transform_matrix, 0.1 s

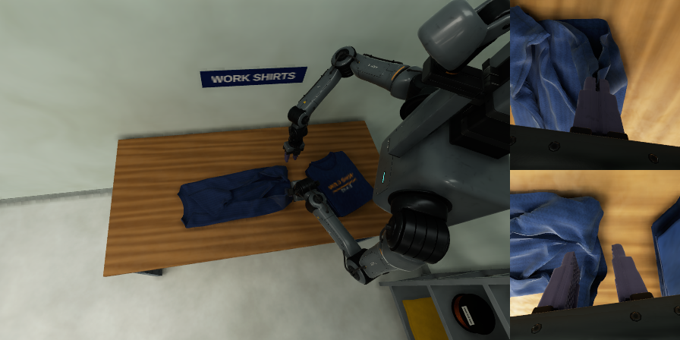R 359 -182 164, -8 12 -99, -76 -64 -2, 39. L 289 -5 134, 14 -19 -97, -52 82 -23, 2. Base. Camera 392 502 1271, 9 -44 -89, -93 -36 8
right matrix: 0.640 -0.764 -0.079 0.359 -0.755 -0.645 0.119 -0.182 -0.142 -0.017 -0.990 0.164; gripper: 0.039
left matrix: -0.842 -0.521 0.137 0.289 -0.539 0.821 -0.187 -0.005 -0.015 -0.231 -0.973 0.134; gripper: 0.002
base: 0.000 0.000 0.000

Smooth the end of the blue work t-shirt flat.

right matrix: 0.640 -0.764 -0.079 0.358 -0.755 -0.645 0.119 -0.183 -0.142 -0.016 -0.990 0.163
left matrix: -0.842 -0.525 0.120 0.276 -0.539 0.826 -0.164 -0.012 -0.013 -0.203 -0.979 0.126; gripper: 0.000
